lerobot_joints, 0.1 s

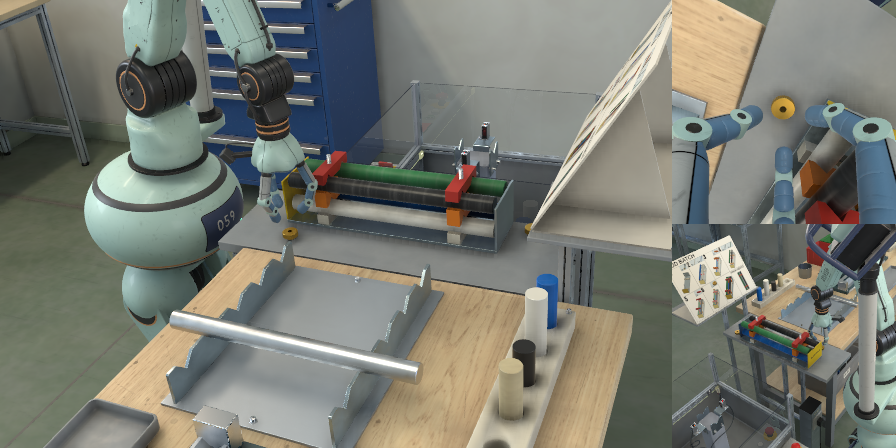R joints 16 11 139 3 26 -103, 296 -88 965, 0 0 -100, 10 99 0, 44, tips 0 -30 147, 26 15 146, -26 15 146. Torso joints 312. Base. Camera 1012 -1211 1687, -41 76 -50, 90 42 -11
{"j1.pos": 16.3, "j2.pos": 10.7, "j3.pos": 138.8, "j4.pos": 2.9, "j5.pos": 26.0, "j6.pos": -102.8, "grip.pos": 31, "thumb_x.pos": 0.0, "thumb_y.pos": -30.5, "thumb_z.pos": 146.7, "index_x.pos": 26.3, "index_y.pos": 15.2, "index_z.pos": 146.3, "middle_x.pos": -25.7, "middle_y.pos": 14.7, "middle_z.pos": 146.1, "t1.pos": 312.2, "forward.pos": 0.0, "left.pos": 0.0, "turn_left.pos": 0.0}

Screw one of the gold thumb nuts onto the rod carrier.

{"j1.pos": 16.3, "j2.pos": 12.9, "j3.pos": 138.7, "j4.pos": 3.1, "j5.pos": 23.9, "j6.pos": -103.0, "grip.pos": 31, "thumb_x.pos": 0.0, "thumb_y.pos": -30.1, "thumb_z.pos": 146.9, "index_x.pos": 26.3, "index_y.pos": 15.3, "index_z.pos": 146.2, "middle_x.pos": -25.9, "middle_y.pos": 14.7, "middle_z.pos": 146.1, "t1.pos": 312.2, "forward.pos": -0.1, "left.pos": 0.0, "turn_left.pos": 0.0}
